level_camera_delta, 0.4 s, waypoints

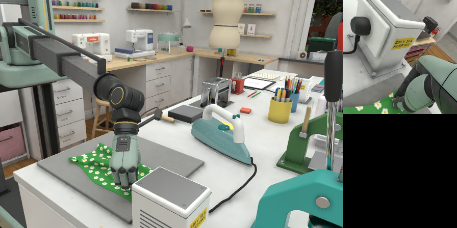R -81 415 556, 10 99 0, -6 0 -100, 0, tips 14 39 125, 16 52 126, 6 45 63, -10 43 56. Camera 450, 1 35 94, 100 -3 0

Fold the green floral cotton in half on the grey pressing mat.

R497501494500497500500t501511497i501491497m500500500r500499501
